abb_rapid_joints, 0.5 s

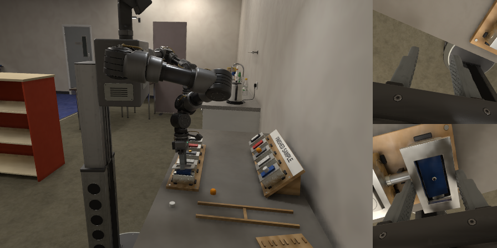R joints 81 2 -129 124 -73 -27 43, 318 -146 100, 8 -17 -98, -18 -97 15, 57. L joints 102 74 -122 122 -71 -8 -43, 357 466 206, 0 0 -100, 2 -100 0, 45. Torso joints 926. Base. Camera 277 -1206 619, 4 96 -29, 100 -4 2
T_ROB_R: MoveAbsJ [81.5,1.7,-128.7,124.0,-72.6,-27.2,43.2], vmax, fine, tool0;
T_ROB_R: g_MoveTo 56.8;
T_ROB_L: MoveAbsJ [101.8,74.3,-122.2,122.4,-70.6,-8.2,-43.3], vmax, fine, tool0;
T_ROB_L: g_MoveTo 45.0;
Set_torso [926.5];
Set_base [0.0,0.0,0.0];

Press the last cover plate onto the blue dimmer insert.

T_ROB_R: MoveAbsJ [79.8,1.2,-129.3,122.4,-72.4,-28.8,42.8], vmax, fine, tool0;
T_ROB_R: g_MoveTo 46.0;
